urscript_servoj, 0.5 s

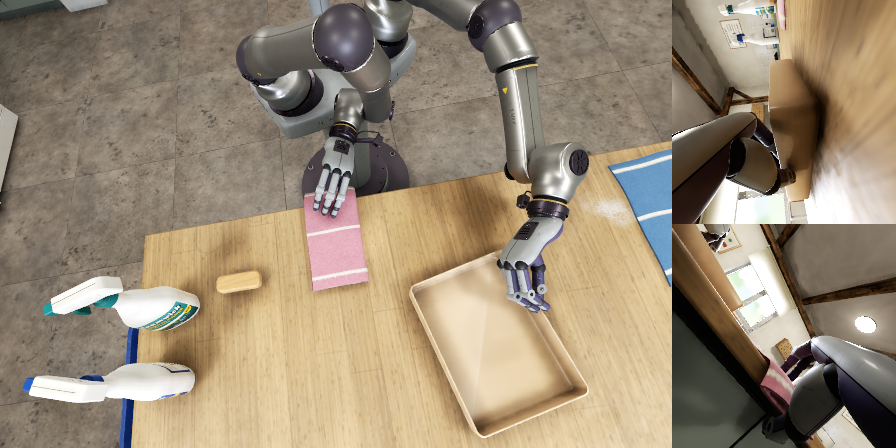R joints -26 56 138 77 -107 -17, 406 -275 880, 38 -71 -59, 59 -30 75, 65, tips 17 11 137, 26 93 138, 5 92 138, -15 91 134. L joints -13 72 54 -88 -30 -8, 814 -91 930, 85 -25 -46, 17 96 -21, 1, tips 17 -42 137, 23 -58 139, 5 -63 138, -12 -56 134. Camera 738 -372 1619, -36 10 -93, 56 82 -13
servoj([-0.4537, 0.9858, 2.4014, 1.3411, -1.8723, -0.3037]) # right
rq_move(98) # right
set_thumb([0.017, 0.011, 0.137]) # right
set_index([0.026, 0.093, 0.138]) # right
set_middle([0.005, 0.092, 0.138]) # right
set_ring([-0.015, 0.091, 0.134]) # right
servoj([-0.2183, 1.2626, 0.9404, -1.5396, -0.5293, -0.1424]) # left
rq_move(252) # left
set_thumb([0.017, -0.042, 0.137]) # left
set_index([0.023, -0.058, 0.139]) # left
set_middle([0.005, -0.063, 0.138]) # left
set_ring([-0.012, -0.056, 0.134]) # left

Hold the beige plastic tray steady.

servoj([-0.4528, 0.9861, 2.3992, 1.3416, -1.8721, -0.3085]) # right
rq_move(126) # right
set_thumb([0.017, 0.019, 0.137]) # right
set_index([0.026, 0.087, 0.138]) # right
set_middle([0.005, 0.087, 0.138]) # right
set_ring([-0.015, 0.084, 0.134]) # right
servoj([-0.2183, 1.2634, 0.9393, -1.5405, -0.5300, -0.1415]) # left
rq_move(255) # left
set_thumb([0.018, -0.056, 0.133]) # left
set_index([0.022, -0.048, 0.135]) # left
set_middle([0.005, -0.058, 0.136]) # left
set_ring([-0.012, -0.054, 0.134]) # left
